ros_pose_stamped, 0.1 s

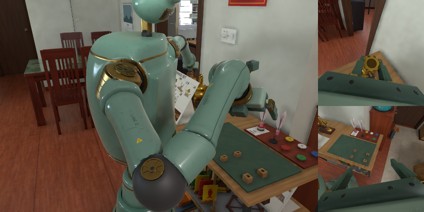R 409 -107 416, 38 61 -69, 92 -35 20, 110. L 57 973 237, -1 82 -57, 100 2 1, 36. Base. Camera 327 -772 720, -27 87 -41, 96 29 -1
right_pose: {position: {x: 0.4091, y: -0.1065, z: 0.4159}, orientation: {x: -0.735, y: -0.552, z: -0.367, w: 0.143}}
right_gripper: {position: 0.1100}
left_pose: {position: {x: 0.0568, y: 0.9729, z: 0.2368}, orientation: {x: -0.619, y: -0.635, z: -0.327, w: 0.327}}
left_gripper: {position: 0.0363}
base: {forward: 0.0000, left: 0.0000, turn_left: 0.000}

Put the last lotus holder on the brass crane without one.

right_pose: {position: {x: 0.4093, y: -0.1067, z: 0.4159}, orientation: {x: -0.735, y: -0.552, z: -0.367, w: 0.142}}
left_pose: {position: {x: 0.0571, y: 0.9731, z: 0.2333}, orientation: {x: -0.619, y: -0.635, z: -0.327, w: 0.328}}
left_gripper: {position: 0.0000}
base: {forward: 0.0001, left: -0.0001, turn_left: 0.000}
